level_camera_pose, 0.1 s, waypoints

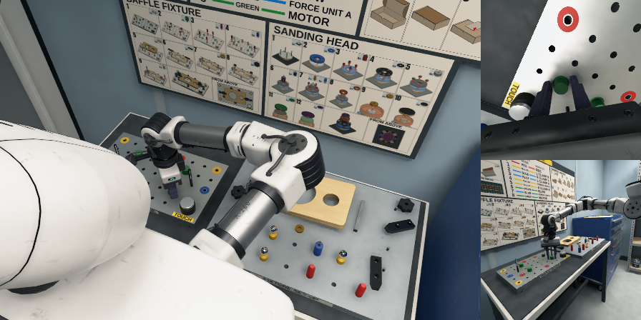R -193 848 665, 0 100 0, -37 0 93, 32. Base. Camera 887, 0 74 67, 100 0 0
R452712416500600500463500593032 B500500500

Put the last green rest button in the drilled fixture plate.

R452712416500600500462500593037
